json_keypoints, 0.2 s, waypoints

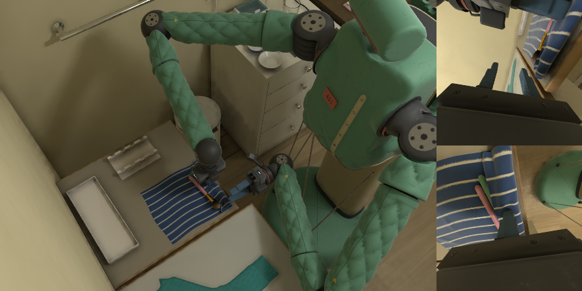R 543 -153 828, 0 0 -100, -100 0 0, 0. L 516 -41 880, 100 1 -3, -3 0 -100, 47. Base. Camera 908 455 2224, -29 -44 -85, -84 55 0
{"right": {"points": [542.6, -153.1, 947.5, 552.6, -152.9, 827.5, 532.6, -153.0, 827.5]}, "left": {"points": [396.0, -42.0, 883.5, 515.0, -41.0, 846.6, 517.0, -41.2, 913.4]}, "base": [0.0, 0.0, 0.000]}

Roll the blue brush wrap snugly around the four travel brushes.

{"right": {"points": [547.8, -153.5, 946.1, 558.8, -153.2, 826.1, 537.4, -153.3, 826.0]}}
